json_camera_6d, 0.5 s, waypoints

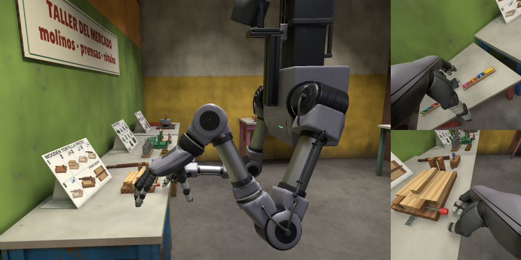R -169 297 1358, -60 80 0, -1 -1 100, 27, tips 15 26 124, 22 68 125, 5 68 125, -11 40 66, -27 38 59. L -74 166 608, -2 98 17, 100 2 4, 96, tips 15 12 123, 26 -106 124, 5 -106 125, -16 -106 122, -40 -102 103. Base. Camera 566, -1 -99 -17
{"right": {"position": [-0.169, 0.297, 1.358], "rotation": [-0.801, -0.598, -0.014, -0.014, -0.006, 1.000], "gripper": 0.027, "thumb": [0.015, 0.026, 0.124], "index": [0.022, 0.068, 0.125], "middle": [0.005, 0.068, 0.125], "ring": [-0.011, 0.040, 0.066], "little": [-0.027, 0.038, 0.059]}, "left": {"position": [-0.074, 0.166, 0.608], "rotation": [-0.037, -0.175, 0.984, 0.999, 0.017, 0.041], "gripper": 0.096, "thumb": [0.015, 0.012, 0.123], "index": [0.026, -0.106, 0.124], "middle": [0.005, -0.106, 0.125], "ring": [-0.016, -0.106, 0.122], "little": [-0.040, -0.102, 0.103]}, "base": [0.000, 0.000, 0.000]}

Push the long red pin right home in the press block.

{"right": {"position": [-0.180, 0.299, 1.349], "rotation": [-0.926, -0.364, -0.097, -0.040, -0.163, 0.986], "gripper": 0.027, "thumb": [0.015, 0.026, 0.124], "index": [0.023, 0.068, 0.125], "middle": [0.005, 0.068, 0.125], "ring": [-0.011, 0.040, 0.066], "little": [-0.027, 0.038, 0.060]}, "left": {"position": [-0.074, 0.166, 0.608], "rotation": [-0.035, -0.177, 0.984, 0.999, 0.016, 0.038], "gripper": 0.096, "thumb": [0.015, 0.012, 0.123], "index": [0.026, -0.105, 0.124], "middle": [0.005, -0.106, 0.125], "ring": [-0.016, -0.106, 0.122], "little": [-0.040, -0.102, 0.103]}, "base": [0.000, 0.000, 0.000]}
